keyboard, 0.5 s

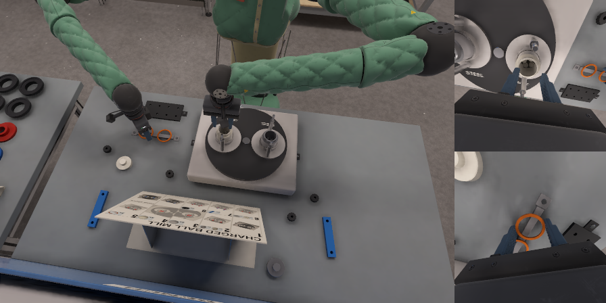R -316 876 527, 0 100 0, -53 0 85, 56. L -12 747 480, 0 100 0, -99 0 14, 42. Base. Camera 903, 0 89 45, 100 0 0

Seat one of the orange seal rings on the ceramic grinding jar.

R> d86 r54 s15 q14 x10 L> d57 r53 s51 k2 e2 j1
